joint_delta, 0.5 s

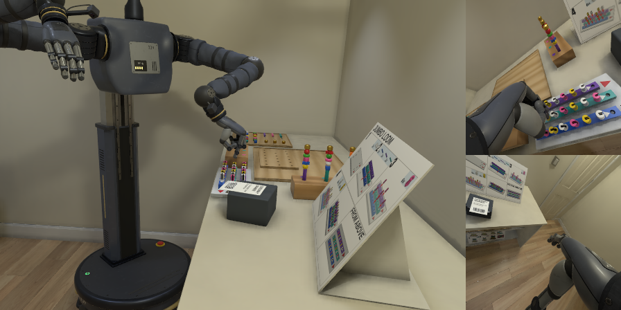R joints 67 97 -48 130 78 -77 46, 415 -400 351, 0 0 -100, 98 -18 0, 96, tips 15 -30 113, 21 123 113, 4 124 114, -13 124 110, -29 118 91. L joints 78 20 -105 100 49 -100 135, 510 97 95, 0 -1 -100, -64 -77 0, 0, tips 26 -48 83, 17 -51 126, 6 -43 80, -10 -40 71, -24 -38 66. Torso joints 749. Base. Camera 1311 -761 410, -66 70 -26, 72 69 4

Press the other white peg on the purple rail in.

Rt500500500i500500500m500499500r500500500l500501499 L484501491496484509507500t496504498i500504499m500500495r500500495l502499494 B500500500
